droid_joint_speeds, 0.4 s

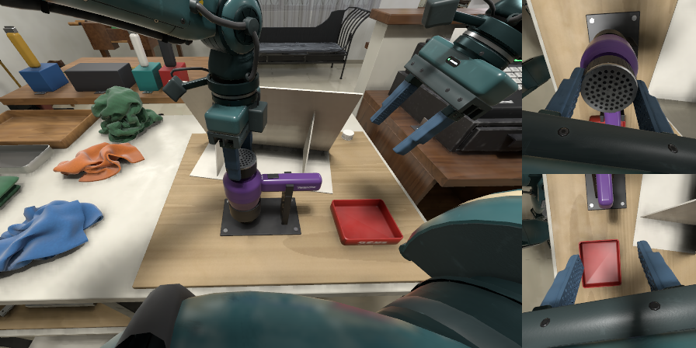R joints 42 122 -23 126 -41 74 -61, 291 -336 268, 22 37 -90, 97 -22 14, 64. L joints 135 -10 -119 82 -36 70 121, 384 -105 203, 0 0 -100, 79 -61 0, 56. Torso joints 321. Base. Camera 105 -31 452, 66 -27 -70, -38 -93 0

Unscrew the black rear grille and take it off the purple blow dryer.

[0.05, 0.22, -0.14, 0.10, 0.09, -0.28, 0.53, 0.42, 0.11, -0.06, -0.12, 0.01, 0.19, -0.08, 0.69, 0.58, 0.000, 0.000, 0.000, 0.000]
